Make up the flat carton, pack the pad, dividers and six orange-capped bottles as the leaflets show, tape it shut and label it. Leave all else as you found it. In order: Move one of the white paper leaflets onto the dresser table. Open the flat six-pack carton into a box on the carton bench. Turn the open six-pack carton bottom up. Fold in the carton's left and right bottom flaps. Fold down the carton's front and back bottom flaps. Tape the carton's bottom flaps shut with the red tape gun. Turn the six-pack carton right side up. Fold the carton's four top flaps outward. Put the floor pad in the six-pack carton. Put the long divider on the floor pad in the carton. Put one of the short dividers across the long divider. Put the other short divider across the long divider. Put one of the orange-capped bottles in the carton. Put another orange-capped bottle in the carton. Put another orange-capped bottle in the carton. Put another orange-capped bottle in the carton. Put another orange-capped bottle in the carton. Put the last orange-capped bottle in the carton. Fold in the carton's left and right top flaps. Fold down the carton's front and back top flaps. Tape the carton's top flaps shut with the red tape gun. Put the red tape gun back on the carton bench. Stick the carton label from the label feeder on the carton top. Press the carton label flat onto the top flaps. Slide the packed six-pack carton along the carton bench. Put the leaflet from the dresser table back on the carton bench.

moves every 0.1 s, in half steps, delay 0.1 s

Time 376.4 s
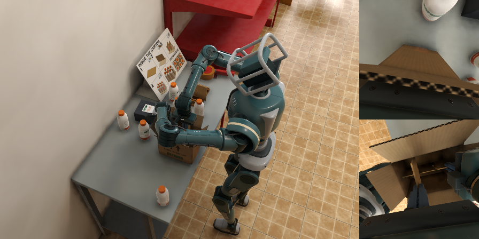C552 R503840505505600508408502539002e531770567 L477868516507600497539500592002e484781450

R500504500
R500508500
R499512498
R499512498
R500512500
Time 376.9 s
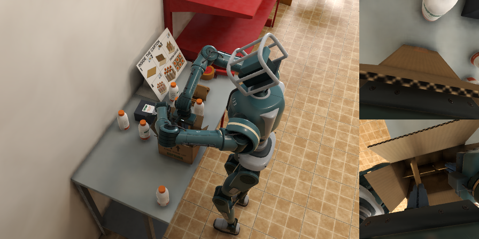C552 R503842505505599508408502539002e531772567 L477868516507600497539500592002e484781450

R500510500
R500510500
R500512500
R500512500
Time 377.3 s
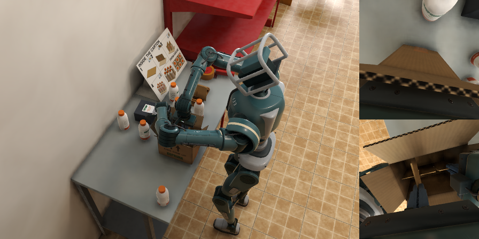C552 R503845505505599508408502539002e530773567 L477868516507600497539500592002e484781450

R500512500
R499512498
R499512498
R500510500
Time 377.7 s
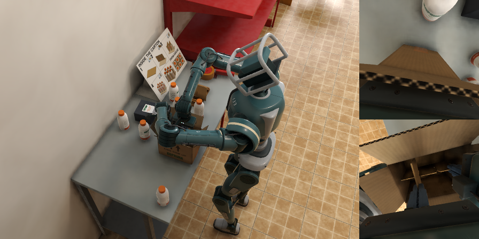C552 R503847505505599508408502539002e530774566 L477868516507600497539500592002e484781450

R500510500
R500512500
R500512500
R500512500
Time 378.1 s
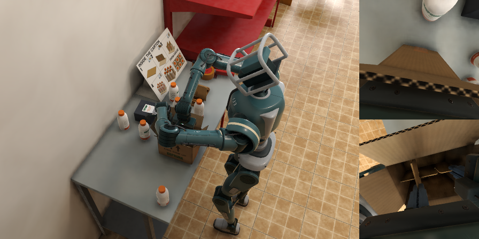C552 R503850505505599508408502539002e529776566 L477868516507600497539500592002e484781450

R500512500
R500512500
R500512500
R500512500
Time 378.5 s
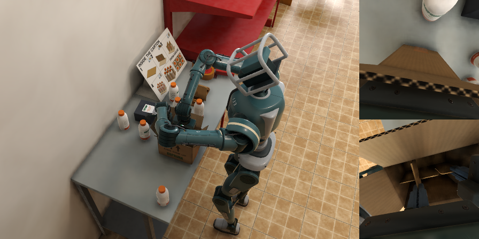C552 R503852505505599508408502539002e529777566 L477868516507600497539500592002e484781450

R501512502
R501512502
R500512500
R501512502
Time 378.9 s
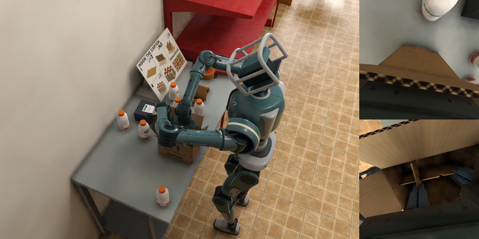C552 R503855505505600508408502539002e529778566 L477868516507600497539500592002e484781450

R500512500
R501512502
R501512502
R501512502
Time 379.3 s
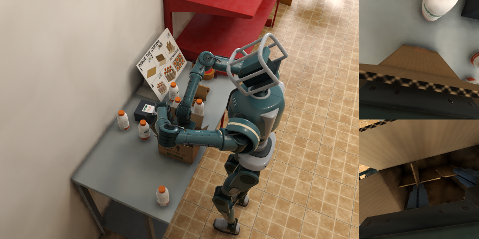C552 R503857505505600508408502539002e528780566 L477868516508600497539499592002e484781450

R500512500e500498494
R500512500
R500510500
R502512499
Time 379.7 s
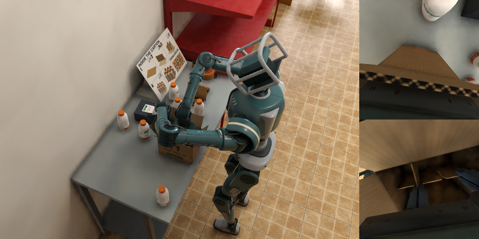C552 R503860505505600508408502539002e528780565 L477868516508600498539499592002e484781450

R500512500
R500514500
R500514500
R500512500
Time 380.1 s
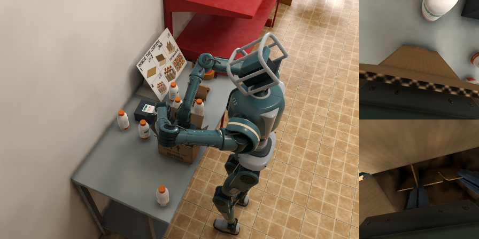C552 R503862505505600508408502539002e528782565 L477868516508600497539499592002e484781450

R500500500
hold
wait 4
R500498500500500500515
R500496500500500500512
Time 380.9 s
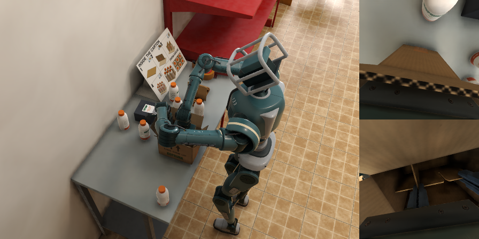C552 R503862505505600508408502539002e528782565 L477868516508600497539499592002e484781450

R500496500
R500494500
R500492500
R500488500
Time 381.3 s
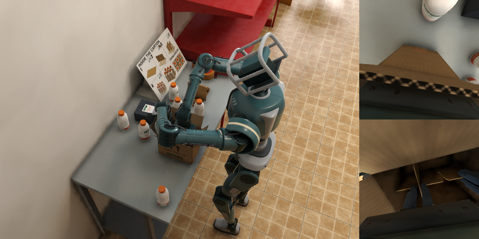C552 R503861505505600508408502539014e528781565 L477868516507600497539500592002e484781450

R500486500
R500484500
R500484500
R500486500
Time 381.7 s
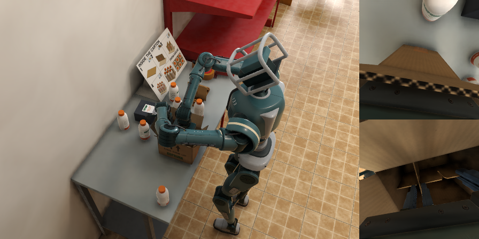C552 R503858505505600508408502539014e528780566 L477868516507600497539500592002e484781450

R500492500
hold
hold
R500478500 L500500500500500500515
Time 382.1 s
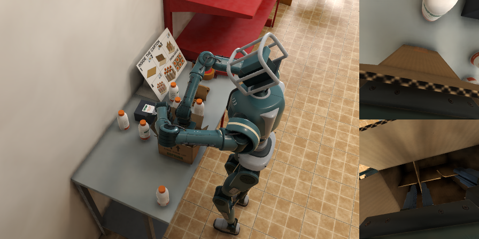C552 R503857505505600508408502539014e528779566 L477868516507600497539500592002e484781450

R500456500 L500496500
R500446500 L499472498
R503446501500498500506e510466504 L497444499500500500510
R506432508 L497428499
